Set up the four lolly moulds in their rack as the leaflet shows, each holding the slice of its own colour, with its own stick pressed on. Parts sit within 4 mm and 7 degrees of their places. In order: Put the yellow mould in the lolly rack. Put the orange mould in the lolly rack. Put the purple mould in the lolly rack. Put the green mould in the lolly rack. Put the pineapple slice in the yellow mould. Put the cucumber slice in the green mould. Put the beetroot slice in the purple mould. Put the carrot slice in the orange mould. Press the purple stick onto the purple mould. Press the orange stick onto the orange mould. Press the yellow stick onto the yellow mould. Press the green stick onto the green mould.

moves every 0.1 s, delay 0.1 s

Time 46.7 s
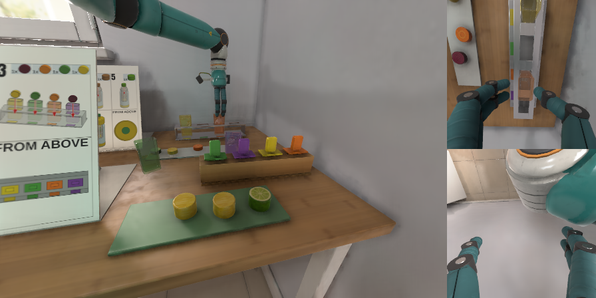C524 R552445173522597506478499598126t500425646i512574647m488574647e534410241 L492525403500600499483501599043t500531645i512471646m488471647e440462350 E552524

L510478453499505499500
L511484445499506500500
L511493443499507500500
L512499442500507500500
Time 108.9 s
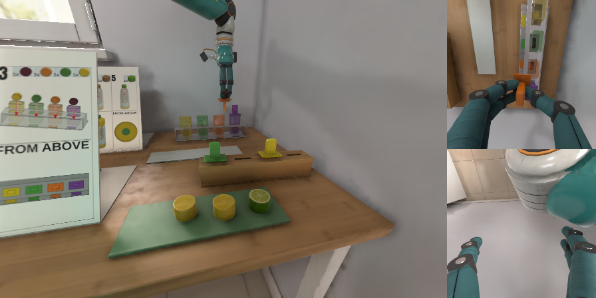C524 R552446173522597506478499598126t500425646i512574647m488574647e534410241 L495510401500600500481501598007t500512645i512488646m488487646e444442347 E552524

L490504516i500508497
L496507505
L499508500
L499507499
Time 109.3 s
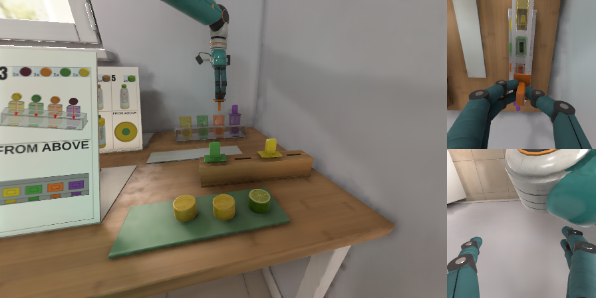C524 R552446173522597506478499598126t500425646i512574647m488574647e534410241 L492511407500600500481500598007t500512645i512488646m488487646e446444348 E552524

L500504499
hold
hold
L498507498498498499500
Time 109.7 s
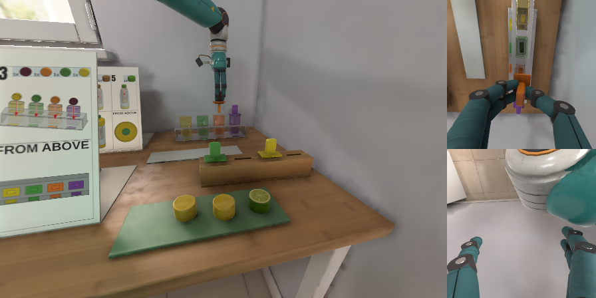C524 R552446173522597506478499598126t500425646i512574647m488574647e534410241 L491513407500600500481500598007t500512645i512488646m488487646e446445348 E552524

L497515497497497498500
L497523499497497499500
L499525500
L500522500500500500500
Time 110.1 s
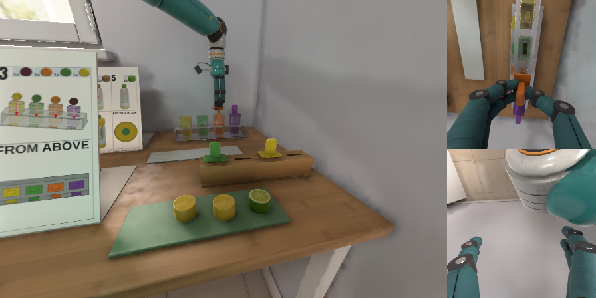C524 R552446173522597506478499598126t500425646i512574647m488574647e534410241 L491518406502600497478503598007t500512645i512488646m488487646e446447349 E552524

L500515499
L500512499e502501500
L500511499
L499509500
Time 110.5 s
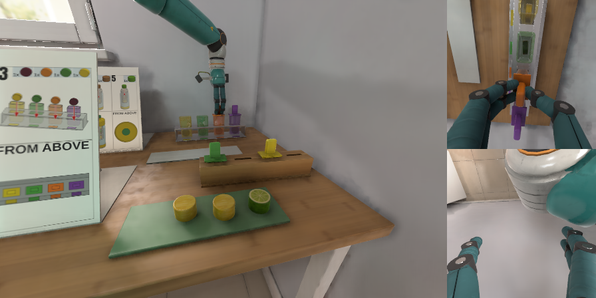C524 R551446173522597506478499598126t500425646i512574647m488574647e534410241 L491526406502600497478503598007t500511645i512488646m488487646e447449349 E552524

L499508500
L499500500
L499494500i500509497m500509497
L499494500t500489495
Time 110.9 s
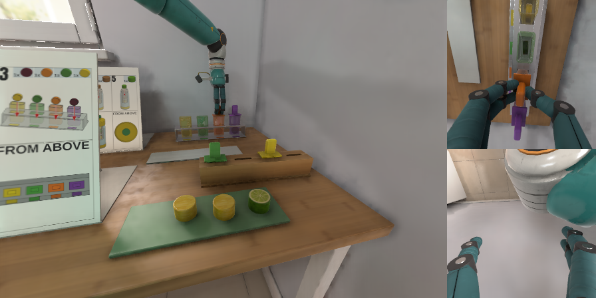C524 R552447173522597506478499598126t500425646i512574647m488574647e534410241 L491526406502600497478503598007t500512645i512488646m488487646e447449349 E552524

hold
hold
L500499500
Lt500490496m500508497
hold
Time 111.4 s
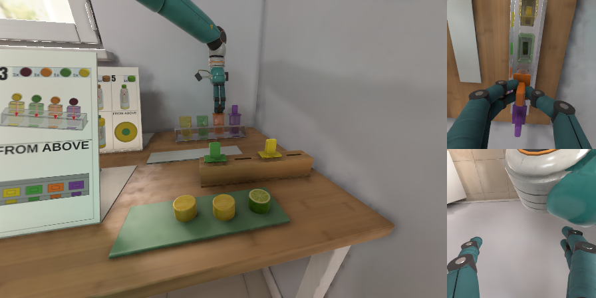C524 R552446173522597506478499598126t500425646i512574647m488574647e534410241 L490524406502600497478503598007t500512645i512488646m488487646e446448349 E552524

L501501500499500500500
L502505501499500501500
L502506501499500501500t500491496i500508497
L501504500
hold
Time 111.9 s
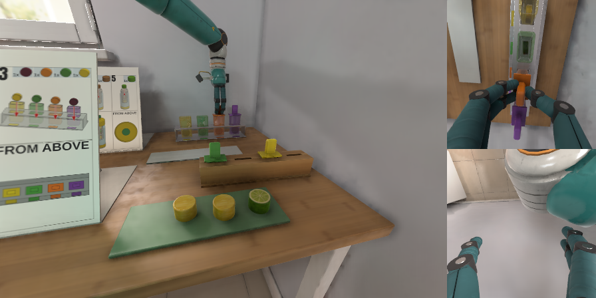C524 R552446173522597506478499598126t500425646i512574647m488574647e534410241 L491526406501600496478504597007t500512645i512488646m488487646e448449349 E552524

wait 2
Lt500495498i500504499m500504499
Lt500501500i500501500m500501500
Lt500502500i500498500m500498500
L500499500t500503500i500497500m500497500
L500492500t500503500i500496500m500496500
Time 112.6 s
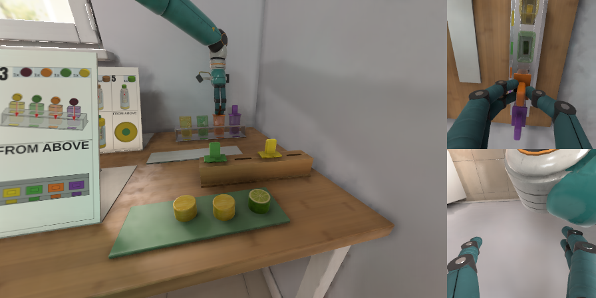C524 R552446173522597506478499598126t500425646i512574647m488574647e534410241 L491526406501600495478505597010t500514645i512487646m488486646e448449349 E552524

L501483499t500508500i500492500m500492500
L502474495t500510500i500491500m500491500
L505470488t500509500
L512473472i500495500
